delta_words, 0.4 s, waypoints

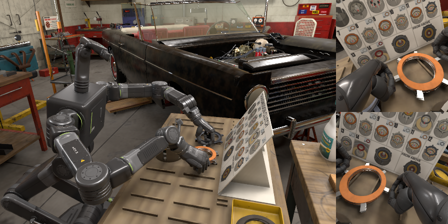R 109 616 837, 10 94 32, 96 0 -30, 0, tips 17 41 106, 19 53 108, 6 44 72, -10 40 63, -21 39 57. L 158 617 1000, -9 94 -33, -96 1 29, 0, tips 16 -42 106, 20 -50 108, 7 -43 69, -10 -41 61, -21 -40 55. Base. Camera 642, -1 40 92, 100 3 0

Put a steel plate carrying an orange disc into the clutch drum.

R right 1 away 4t500501499i500499499m500500497r500500498l500501499 L left 1 down 1 near 3t501499499i500501499m500500502r500500502l500500501 B500500500
